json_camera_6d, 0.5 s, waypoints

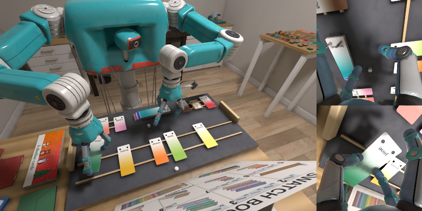R -197 134 467, 0 76 65, 99 -8 8, 31, tips 0 -23 122, 76 0 121, 0 21 122, -76 0 121. L 44 20 591, 0 76 66, 83 36 -42, 45, tips 0 29 123, 96 0 108, 0 -29 123, -96 0 108. Base. Camera 495, -1 -76 -65
{"right": {"position": [-0.197, 0.134, 0.467], "rotation": [-0.112, -0.650, 0.752, 0.994, -0.077, 0.082], "gripper": 0.031, "thumb": [0.000, -0.023, 0.122], "index": [0.076, 0.000, 0.121], "middle": [0.000, 0.021, 0.122], "ring": [-0.076, 0.000, 0.121]}, "left": {"position": [0.044, 0.020, 0.591], "rotation": [0.557, -0.546, 0.626, 0.830, 0.364, -0.423], "gripper": 0.045, "thumb": [0.000, 0.029, 0.123], "index": [0.096, 0.000, 0.108], "middle": [0.000, -0.029, 0.123], "ring": [-0.096, 0.000, 0.108]}, "base": [0.000, 0.000, 0.000]}

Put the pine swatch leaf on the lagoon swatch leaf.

{"right": {"position": [-0.100, 0.060, 0.545], "rotation": [0.516, -0.562, 0.647, 0.857, 0.335, -0.392], "gripper": 0.016, "thumb": [0.000, -0.017, 0.120], "index": [0.076, 0.000, 0.121], "middle": [0.000, 0.012, 0.118], "ring": [-0.076, 0.000, 0.121]}, "left": {"position": [0.105, 0.073, 0.528], "rotation": [-0.217, -0.633, 0.743, 0.976, -0.143, 0.164], "gripper": 0.046, "thumb": [0.000, 0.029, 0.124], "index": [0.096, 0.000, 0.109], "middle": [0.000, -0.030, 0.123], "ring": [-0.097, 0.000, 0.108]}, "base": [0.000, 0.000, 0.000]}
